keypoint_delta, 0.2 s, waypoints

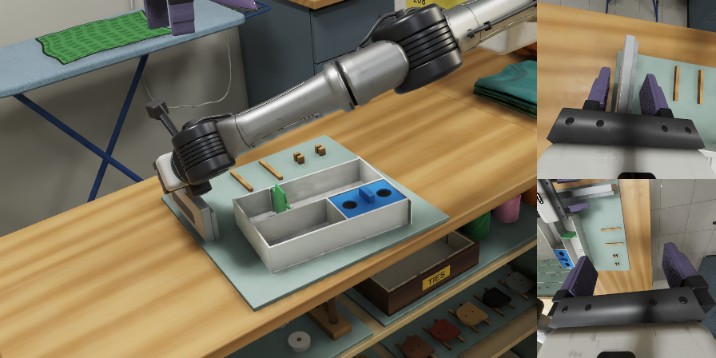R -206 345 1085, -4 99 -16, -54 12 83, 94. L -206 550 922, -39 61 69, 87 0 49, 44. Base. Camera 640, -6 53 85, 99 11 0

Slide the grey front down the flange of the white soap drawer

R500500500 L500505500485500491516500508 B500500500
